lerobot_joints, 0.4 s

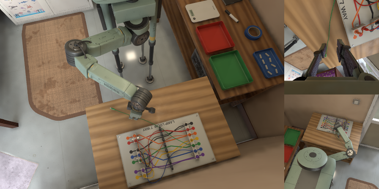R joints 72 110 -82 114 -75 96 -21, 647 -127 120, -1 -17 -99, 90 -43 7, 32. Torso joints 588. Base. Camera 851 -136 1038, -31 8 -95, 26 96 0
{"j1.pos": 71.9, "j2.pos": 110.2, "j3.pos": -81.7, "j4.pos": 114.0, "j5.pos": -75.1, "j6.pos": 95.9, "j7.pos": -20.9, "grip.pos": 26, "t1.pos": 587.8, "forward.pos": 0.0, "left.pos": 0.0, "turn_left.pos": 0.0}

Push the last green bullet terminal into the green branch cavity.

{"j1.pos": 89.8, "j2.pos": 104.9, "j3.pos": -80.4, "j4.pos": 118.4, "j5.pos": -73.1, "j6.pos": 92.0, "j7.pos": -26.3, "grip.pos": 26, "t1.pos": 587.7, "forward.pos": 0.0, "left.pos": 0.0, "turn_left.pos": 0.0}
